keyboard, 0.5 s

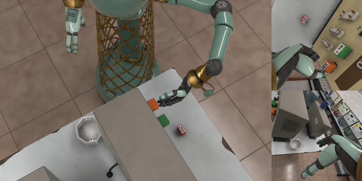R -203 1012 627, 0 100 0, -26 0 -97, 81, tips 13 -10 103, 18 89 104, 3 90 105. L 62 1161 472, -94 0 -34, 0 -100 0, 38, tips 13 -14 104, 18 -65 105, 4 -65 105. Camera 2152, -2 92 40, 100 2 0

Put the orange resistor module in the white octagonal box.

L> a5 s4 x2 thumb 0 -1 0 index 0 1 0 middle 0 1 1
